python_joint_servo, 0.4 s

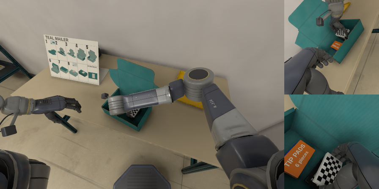R joints -7 79 -106 82 49 -94 125, 453 54 910, 0 0 -100, 87 -49 0, 74, tips 15 4 125, 21 92 125, 4 93 125, -12 92 121, -27 89 109. L joints 104 75 -89 107 113 -70 -59, 354 336 1017, 7 -10 -99, -56 82 -12, 76, tips 15 -1 124, 21 -92 125, 4 -93 125, -13 -93 121, -28 -94 107. Torso joints 636. Base. Head 0 52. Camera 108 2 1490, 61 0 -79, 0 -100 0
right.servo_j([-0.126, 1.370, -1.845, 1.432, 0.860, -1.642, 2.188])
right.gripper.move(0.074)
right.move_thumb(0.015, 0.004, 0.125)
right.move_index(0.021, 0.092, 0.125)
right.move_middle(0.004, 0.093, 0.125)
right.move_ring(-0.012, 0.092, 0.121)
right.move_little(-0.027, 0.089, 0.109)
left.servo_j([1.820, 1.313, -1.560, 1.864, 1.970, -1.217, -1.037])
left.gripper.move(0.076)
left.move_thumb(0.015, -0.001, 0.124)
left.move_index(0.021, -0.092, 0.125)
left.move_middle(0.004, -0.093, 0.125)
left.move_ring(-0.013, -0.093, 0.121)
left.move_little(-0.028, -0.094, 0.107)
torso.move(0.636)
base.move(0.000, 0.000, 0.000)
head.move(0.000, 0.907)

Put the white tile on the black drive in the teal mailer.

right.servo_j([-0.140, 1.311, -1.883, 1.382, 0.813, -1.591, 2.207])
right.gripper.move(0.059)
right.move_thumb(0.016, 0.034, 0.122)
right.move_index(0.020, 0.075, 0.125)
right.move_middle(0.004, 0.085, 0.125)
right.move_ring(-0.012, 0.087, 0.121)
right.move_little(-0.027, 0.090, 0.109)
left.servo_j([1.820, 1.311, -1.562, 1.863, 1.968, -1.216, -1.039])
left.move_little(-0.028, -0.094, 0.108)
torso.move(0.637)
